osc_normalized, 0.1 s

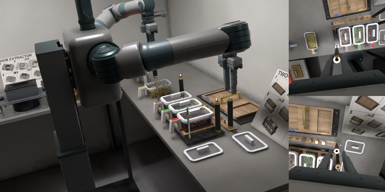R 645 -84 211, 0 0 -100, 0 -100 0, 42. L 411 300 349, 0 0 -100, 0 -100 0, 26. Base. Camera -117 -1295 820, 25 89 -39, 94 -32 -12

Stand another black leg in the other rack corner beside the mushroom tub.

[-0.008, 0.002, -0.050, 0.000, 0.000, 0.000, 0.35, -0.001, 0.001, -0.006, 0.016, 0.008, 0.000, 1.00, 0.000, 0.000, 0.000]
